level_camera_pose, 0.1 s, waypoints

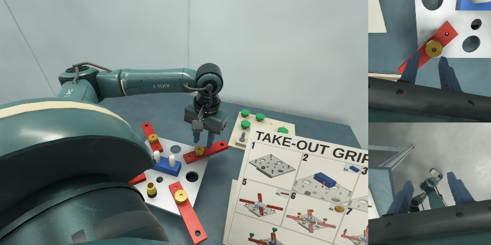R 485 354 -226, 0 100 0, -5 0 -100, 60. L 59 403 389, 0 100 0, -84 0 54, 34. Base. Head 50 40. Camera 521, 0 64 77, 100 0 0
R621589193500600500495500400060 L515601347500600500416500554034 B500500500 E500500

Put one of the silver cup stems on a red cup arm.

R621588193500600500496500400060 L523600351500600500416500555034 E498500
